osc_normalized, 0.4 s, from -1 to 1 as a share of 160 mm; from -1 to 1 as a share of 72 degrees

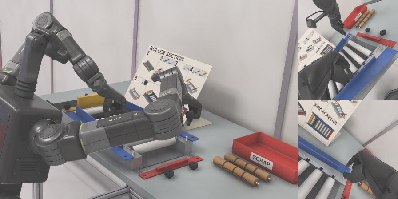R 636 -191 927, 0 0 -100, 100 6 0, 9, tips 15 30 125, 15 64 125, 7 43 75, -10 40 66, -21 39 60. L 401 -69 943, 0 1 -100, -95 32 0, 9, tips 15 -29 125, 16 -63 126, 6 -43 75, -10 -40 66, -21 -39 59. Base. Camera -509 -1389 1598, 59 73 -33, 79 -61 6

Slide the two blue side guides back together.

[-0.019, 0.200, 0.012, 0.001, -0.001, 0.008, 0.82, 0.000, 0.000, 0.000, 0.000, 0.000, 0.000, 0.000, 0.000, 0.000, 0.000, 0.000, 0.000, 0.000, 0.000, 0.000, -0.099, -0.113, -0.069, -0.001, 0.000, 0.157, 0.81, 0.000, 0.000, 0.000, 0.000, 0.000, 0.000, 0.000, 0.000, 0.000, 0.000, 0.000, 0.000, 0.000, 0.000, 0.000, 0.000, 0.000, 0.000]
